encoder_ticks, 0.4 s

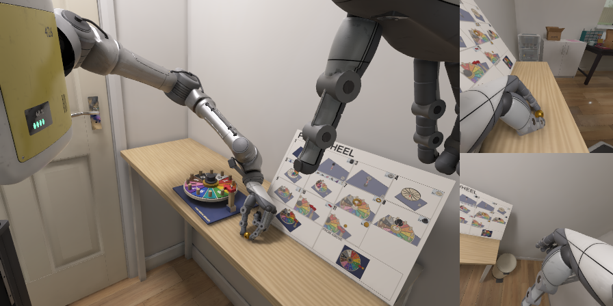R joints 46 83 -12 118 -101 91 -138, 514 -334 438, 0 0 -100, 100 0 0, 104, tips 9 -10 133, 25 112 135, 7 113 135, -11 113 131. L joints 52 50 -79 95 113 -28 -11, 540 100 16, -44 -40 -81, -67 74 0, 6, tips 16 -33 134, 18 -64 135, 6 -47 77, -11 -43 68. Torso joints 823. Base. Camera 359 -525 519, 17 91 -38, 99 -16 5
2566,2994,1913,3393,896,3079,479,104,9,-10,133,25,112,135,7,113,135,-11,113,131,2637,2622,1145,3132,3334,1727,1924,6,16,-33,134,18,-64,135,6,-47,77,-11,-43,68,823,0,0,2048

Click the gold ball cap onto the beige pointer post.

2563,2994,1914,3394,895,3077,479,104,9,-10,133,25,112,135,7,113,135,-11,113,131,2712,2641,1022,3194,3218,1831,2056,0,16,-37,133,18,-60,134,6,-47,73,-11,-44,65,824,0,0,2048
